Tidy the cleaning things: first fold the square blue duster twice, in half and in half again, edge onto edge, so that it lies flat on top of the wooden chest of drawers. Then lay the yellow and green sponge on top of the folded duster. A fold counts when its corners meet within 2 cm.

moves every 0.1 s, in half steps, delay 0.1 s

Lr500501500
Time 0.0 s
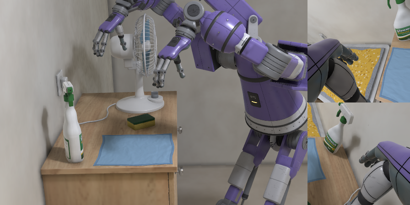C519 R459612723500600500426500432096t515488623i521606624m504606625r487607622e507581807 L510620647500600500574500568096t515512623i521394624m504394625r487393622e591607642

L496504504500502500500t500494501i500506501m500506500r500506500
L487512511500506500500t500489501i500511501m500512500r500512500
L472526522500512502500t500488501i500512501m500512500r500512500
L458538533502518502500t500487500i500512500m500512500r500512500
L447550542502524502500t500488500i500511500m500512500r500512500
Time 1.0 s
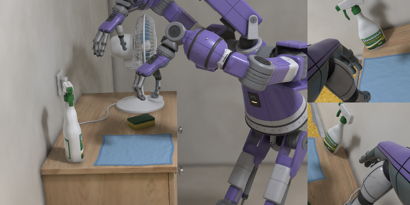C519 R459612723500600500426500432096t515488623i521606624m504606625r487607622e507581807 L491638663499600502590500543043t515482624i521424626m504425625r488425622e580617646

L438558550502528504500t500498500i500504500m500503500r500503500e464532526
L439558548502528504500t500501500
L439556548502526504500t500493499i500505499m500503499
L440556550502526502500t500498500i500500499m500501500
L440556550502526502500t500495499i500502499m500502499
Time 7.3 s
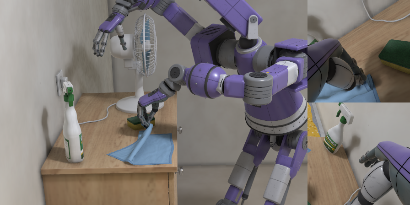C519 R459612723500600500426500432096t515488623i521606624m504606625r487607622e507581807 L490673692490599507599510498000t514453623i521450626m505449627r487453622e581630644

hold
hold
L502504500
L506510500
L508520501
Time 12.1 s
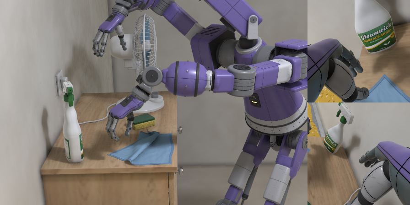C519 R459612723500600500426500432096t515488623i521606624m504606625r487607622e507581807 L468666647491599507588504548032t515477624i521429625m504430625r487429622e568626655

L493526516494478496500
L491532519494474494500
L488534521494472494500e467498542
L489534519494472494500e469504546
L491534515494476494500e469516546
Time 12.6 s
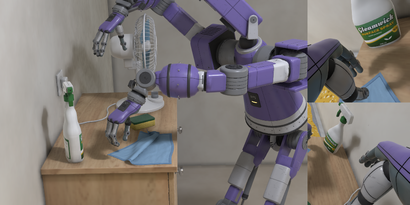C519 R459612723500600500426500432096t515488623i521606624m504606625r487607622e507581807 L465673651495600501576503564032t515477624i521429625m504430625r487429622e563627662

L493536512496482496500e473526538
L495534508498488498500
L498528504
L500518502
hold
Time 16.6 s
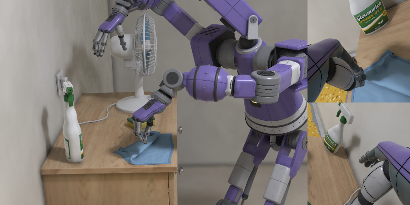C519 R459612724500600500426500432096t515488623i521606624m504606625r487607622e507581807 L488671646495600499593505537000t514456624i522449626m504451625r487449622e585628641

L531512486500524500500t502491496i499507497m500502499
L519508491502516500500t501498499i500504499m499500500
L508504495t501501499i500502499m499499500
Li500502499
Lt501501500i500501500
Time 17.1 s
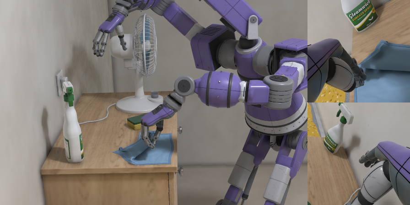C519 R459612723500600500426500432096t515488623i521606624m504606625r487607622e507581807 L494673643494600500597506522000t513456623i522450626m503450625r487449622e595631636

Lt501499499
hold
L494500504500496500500t501503500i501494501m500496501r500496500
L485502507500492500500t501512501i501491500m500490501r500492500
L475504514500486498500t501517501i500484501m499488501r500487500
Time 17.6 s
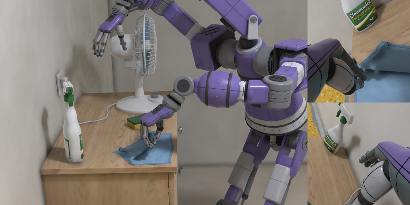C519 R459612723500600500426500432096t515488623i521606624m504606625r487607622e507581807 L493673644494600500597505524000t513459623i522449626m503447626r487447622e594631636

L465504520500478498500t501515501i500489499m501487500r501491499
L456504525500474500500t500508501i499489500r500491500e450490529
L452506525500472500500t500503500r500494500e445490534
L452506525502472500500
L454506525502472500500t501499500
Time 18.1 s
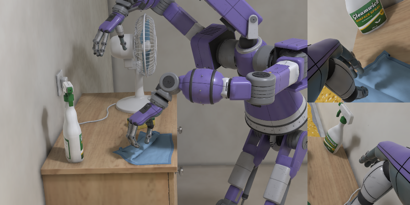C519 R459612723500600500426500432096t515488623i521606624m504606625r487607622e507581807 L483674650495600500590504544027t514475624i522432626m504433626r488433622e583629643

L452506527500472500500
L452506527500472500500i499501499
L456510523500474502500
L463516519500478502500
L475524512500486500500
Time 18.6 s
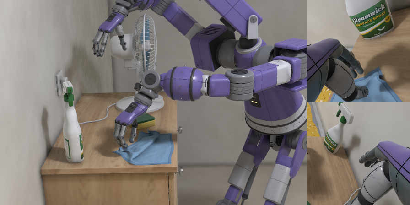C519 R459612724500600500426500432096t515488623i521606624m504606625r487607622e507581807 L471677656495600500576504565026t515474624i521433625m504432626r488432622e568630656

L487528507500492500500
L494526504
L498520502
L500510500
hold
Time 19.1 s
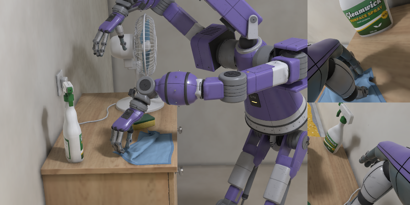C519 R459612724500600500426500432096t515488623i521606624m504606625r487607622e507581807 L468683658495600500572503569026t515474624i521433625m504432626r488432622e563633661

hold
L500504500
L500508500
L500510500
L502508500t500498500i500502500m500504499r500503500
L502506502t500495500i500504500m500506499r500505500
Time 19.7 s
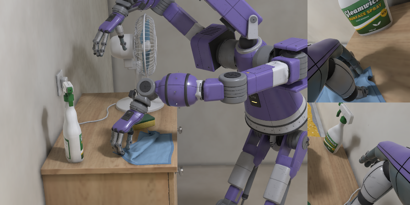C519 R459612723500600500426500432096t515488623i521606624m504606625r487607622e507581807 L468684658495600500573504569026t515474624i521433625m504433626r488432622e563634661

L504506502r500505500
L504506502t500496500i500504500m500505500r500505500
L504506502t501496500i500504500m500504500r500505500e502494496
L506506504t500496500i500504500m500504500r500505500
L506506504t500496500i500505500m500505500r500505500
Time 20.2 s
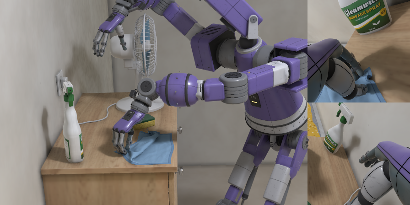C519 R459612724500600500426500432096t515488623i521606624m504606625r487607622e507581807 L469684658495600500572504569015t515469624i521438625m504440625r488439622e564634661

L504506504t500496500i500505500r500505500
L504506504t500496500i500505500m500504500r500505500
L504506504t500496500i500505500m500504500r500505500
L504506502t500496500i500505500m500504500r500505500
Lt500496500i500505499m500504500r500506500
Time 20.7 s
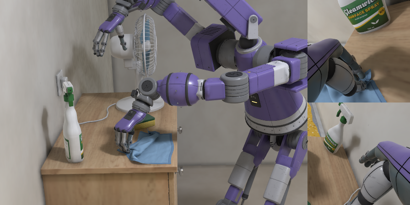C519 R459612724500600500426500432096t515488623i521606624m504606625r487607622e507581807 L470684660495600500573504569002t515463624i521445626m504446625r487447622e564633660

Lt500496500i500506499m500505500
L502506502t500495500i500506499m500505500
Lt500496500i500505499m500503500
L502506500t502482494i499510496m501505498r500501500
L502504500t504467485i498518492m501509495
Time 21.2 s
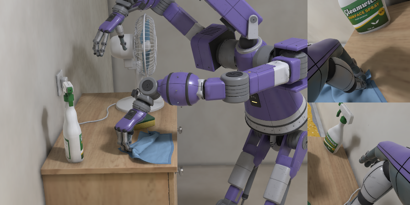C519 R459612724500600500426500432096t515488623i521606624m504606625r487607622e507581807 L470684660495600500573504569000t515462626i521450626m504450626r488453622e565633659

L506492496500502498500t506457475i497525487m501513492
L513478493500508500500
L525462486500514500500t506467479m501510494
L535450482500520500500t506469480
L546454475498526500500t506468480
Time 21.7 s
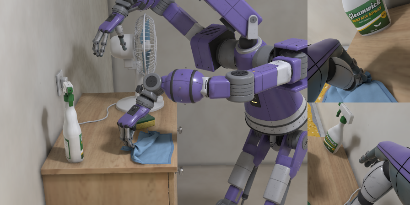C519 R459612723500600500426500432096t515488623i521606624m504606625r487607622e507581807 L474678658495600500577504563000t514451622i522451625m504454624r487453622e568631655

L554464472498532500500
L558480468500534500500e570490445
L554494470500534500500
L550506473500534500500
L546514477498534498500t501506502i499498500m500496501r500496500
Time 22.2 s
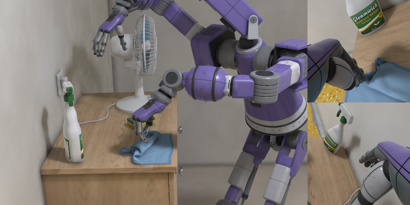C519 R459612723500600500426500432096t515488623i521606624m504606625r487607622e507581807 L488672650494600500592505538000t514450622i522451625m504454624r487453622e585628641

L535514480500526498500
L523510488500516500500t502497499i499504498m501499500
L510504495500508500500t503483492i498515494m500503499
Lt502486493i499513495m500502499
Lt501496498i499507498m499500500
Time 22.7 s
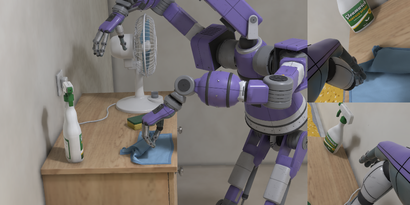C519 R459612723500600500426500432096t515488623i521606624m504606625r487607622e507581807 L495674647495600500597505522000t514451622i522448626m503452624r487449622e595631636

Lt500505501i500501500m500497502
hold
Lt500504500
Lt499503500m499497501
L496500502500504500500t499507501i501497501m499493502r500496500
L492502503498508500500t499517502i500488502m498487502r500492500
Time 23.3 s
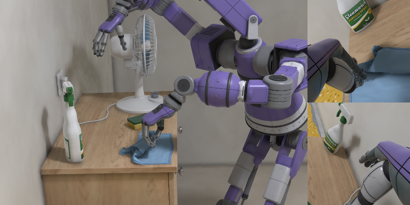C519 R459612723500600500426500432096t515488623i521606624m504606625r487607622e507581807 L494674647495600500597505522000t514454622i523448626m503452625r487449622e594631636

L484502505496516500500t499524502i502482502m498478503r500481501
L477502508496524502500t500520501i500482501m500481501r500486500
L471502510494530502500i499489498m501488499
L469502512494532502500t501504500i498492498m502496498r500494499
L467502512492534501500i499496497
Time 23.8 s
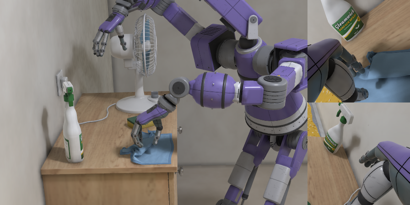C519 R459612723500600500426500432096t515488623i521606624m504606625r487607622e507581807 L489674649494600497600506502034t513479624i523431628m502428627r487432622e590632638

L467502512492534501500r500497500
L467502512492534501500t501499500i500499499
L469502512494534502500m500501500e464502524
L469502512494534502500i499501499
L467500510492534501500t501499501m501501500
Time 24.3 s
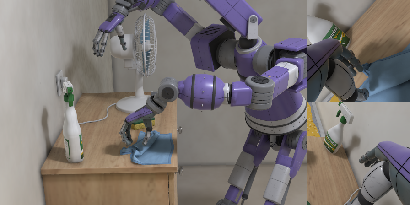C519 R459612723500600500426500432096t515488623i521606624m504606625r487607622e507581807 L480675652491599493595506471035t514478624i522428626m503428626r487428622e581633644

L469504510492534501500
L469502510492534501500
L469502510492532501500
L471502510492530501500
L479502509494524500500
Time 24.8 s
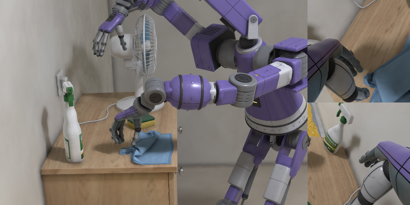C519 R459612723500600500426500432096t515488623i521606624m504606625r487607622e507581807 L472675654488599490582504443034t515478625i521429625m504429626r487428622e569634654

L486500505496516500500
hold
L498500500
hold
hold
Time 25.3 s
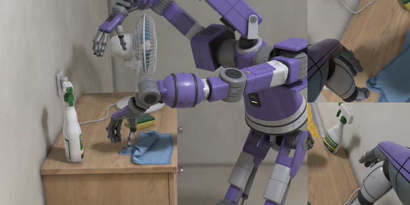C519 R459612723500600500426500432096t515488623i521606624m504606625r487607622e507581807 L469675655487598489576503435034t515477625i521429625m504429626r487428622e562632663

L500508500
L498518500
L498528500
L498534500
L500532500
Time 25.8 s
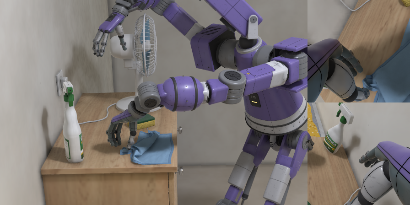C519 R459612723500600500426500432096t515488623i521606624m504606625r487607622e507581807 L469680655487598489576503435034t515477625i521429625m504429626r487428622e562634664

L500524500
hold
hold
L500502500
Lt500494500i500504501m500506500r500505500
L500504500i500504501
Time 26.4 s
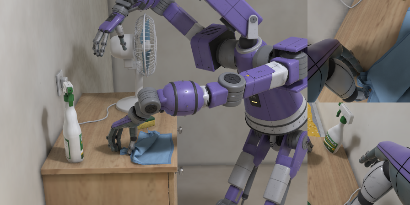C519 R459612724500600500426500432096t515488623i521606624m504606625r487607622e507581807 L469684655487598489576503435034t515478625i521429625m504429626r487428622e561636664

Li500505500m500506500r500505500
Lt500494499i500508499m500506499r500505500
Lt500494499i500508499m500506499r500505500
Li500506500m500505500r500505500
Li500505500m500504500r500505500
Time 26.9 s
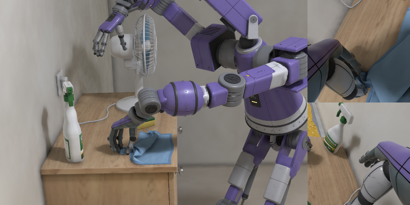C519 R459612724500600500426500432096t515488623i521606624m504606625r487607622e507581807 L469684655487598489576503435016t515469624i521438625m504439625r487437622e562637664

Lt500497500i500505500m500504500r500505500
Li500506500m500505500r500506500
Lt500497500i500506499m500505500r500506500
L500504498t500496500i500507499m500505500r500506500
Li500507499m500505500r500506500
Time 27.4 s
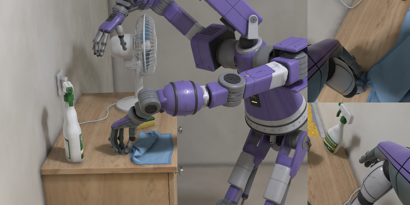C519 R459612724500600500426500432096t515488623i521606624m504606625r487607622e507581807 L469684655486598489576503435005t515465624i521444626m504446625r487445622e562637664

Lt500496500m500505500r500506500
Lt500496500i500506499m500505500r500505500
Lt500495500i500506498
Lt500494500
Lt500497499i499503499
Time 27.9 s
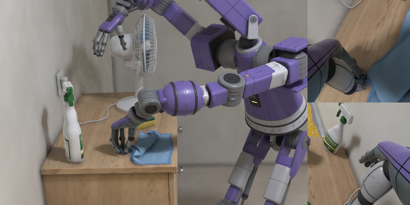C519 R459612724500600500426500432096t515488623i521606624m504606625r487607622e507581807 L469684655486598489576503435000t515463625i522449626m504451626r487453622e561636664

Lt501487495i499509497m500505497
Lt502478491i498515495m500508496
Lt503471487i498518492m501510495
hold
Lm501507496
Lt503472488
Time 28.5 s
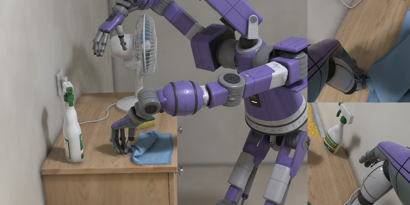C519 R459612724500600500426500432096t515488623i521606624m504606625r487607622e507581807 L469684655487598489576503435000t515462625i521449626m505453626r487453622e561636664

hold
hold
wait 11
L502496498500502500500
L506486496500504500500
L515468491500506500500
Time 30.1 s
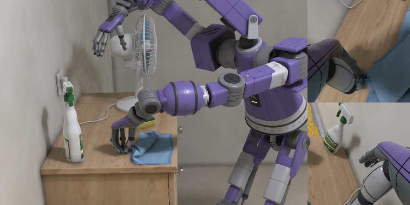C519 R459612724500600500426500432096t515488623i521606624m504606625r487607622e507581807 L469684655487598489576503435000t514461625i521449626m504453625r487453622e561636664

L521456487500508500500t503480492i499514494m501506497e524478470
L529452482500510500500t502486495i499510496m500504498e526476466
L537456481500512500500e529480462
L544460477502516500500m500504498
L552470472502518500500
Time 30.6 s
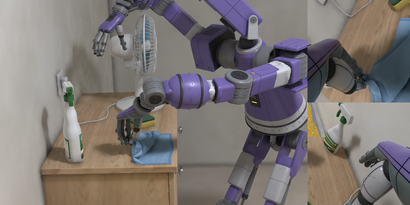C519 R459612724500600500426500432096t515488623i521606624m504606625r487607622e507581807 L475673652485598490570503429000t514461625i521448626m503453625r487453622e567632656

L554480470502518500500t502484495i499512496
L554490470500518500500t503481493i499513495m501505497
L554502468500522500500t502483494i499512495
L554510470502524500500t502486495i500511496m501504498
L552516472502522498500
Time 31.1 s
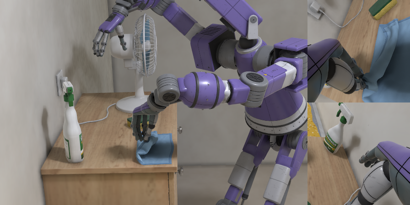C519 R459612724500600500426500432096t515488623i521606624m504606625r487607622e507581807 L489669644483598493557504418000t514461625i520448626m504453625r487453622e577632647

L546518473500520500500
L535514480500516500500
L523510490500510500500i498510496
L510504495500504498500
hold
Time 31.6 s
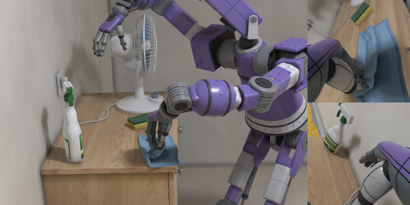C519 R459612723500600500426500432096t515488623i521606624m504606625r487607622e507581807 L500672638482598496543504410000t515462625i522449626m504453626r487453622e582635643

hold
L500500500
hold
L502502500
L504506500
L506512502
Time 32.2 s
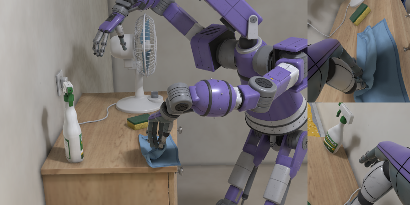C519 R459612723500600500426500432096t515488623i521606624m504606625r487607622e507581807 L500672638483598496543504410000t515461625i522448626m504453626r487453622e582635643

L510522503e517508489
L512530503
L514532503
L512530503
L508522503
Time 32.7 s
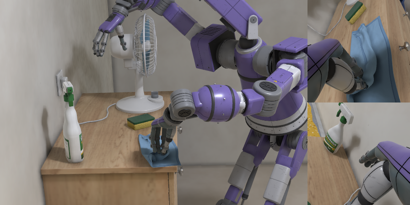C519 R459612723500600500426500432096t515488623i521606624m504606625r487607622e507581807 L503678639483598496543504410000t515461625i522448626m504453626r487453622e586638641

L504514502
hold
hold
hold
Lt501487496i499510497m500503498
Lt501494497i499503498m500497499r500494500
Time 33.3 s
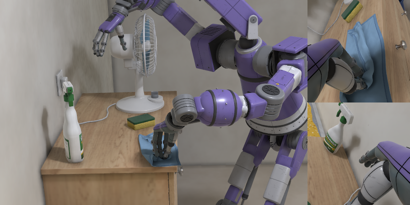C519 R459612723500600500426500432096t515488623i521606624m504606625r487607622e507581807 L504682639483598496543504410000t515461625i522448626m504453626r487453622e588640640

Lt500504499i499493500m500488500r500488500
Lt500509499i499486500m500486500r500484501
Lt501510500i500486500m500485500r501490500
Li500490499r500492499
Lt500503500i500497499r500496499
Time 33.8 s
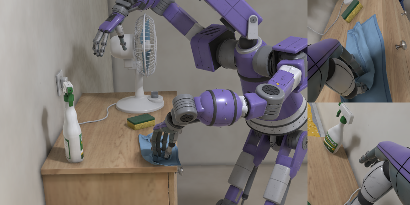C519 R459612723500600500426500432096t515488623i521606624m504606625r487607622e507581807 L504682639483598496543504410015t515469624i521438626m504439625r488438622e588640640

hold
hold
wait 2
L500500498
L502496498t500505500i500495500m500495500r500495500
L506490496t500510500i500489500m500490500r500489500
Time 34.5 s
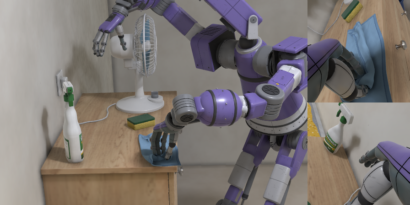C519 R459612723500600500426500432096t515488623i521606624m504606625r487607622e507581807 L504682639483598496543504410022t515472624i521435625m504434625r487434621e588640640

L508482497500496500500t500504500i500496500m500496500r500496500
L506474498502490498500t500506500i500494500m500494500r500494500
L502468504502482496500t500509500i500491500m500491500r500491500
L497466510504472494500t500515500i500485500m500485500r500485500
L493466514505466492500t500518500i500483500m500483500r500483500
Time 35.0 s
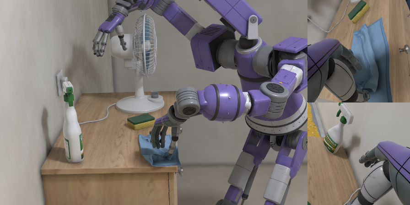C519 R459612723500600500426500432096t515488623i521606624m504606625r487607622e507581807 L505675639485599496552504414047t515484624i521422625m504421625r487421622e591638638

L491464513505466492500t500518500i500484500m500483500r500484500
L491466513505464492500i500488500r500488500e513474493
L493474514506464494500i500494500
L493480512506464498500
L493490510506464500500
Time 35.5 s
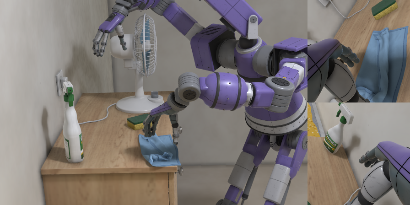C519 R459612724500600500426500432096t515488623i521606624m504606625r487607622e507581807 L503667642492600497577504436088t515505624i521402625m504402625r487401622e594633636

L495496508508466503500
L496500506508466505500
L496502506508464505500
L495502508508464505500
L495502508508464505500e519494493
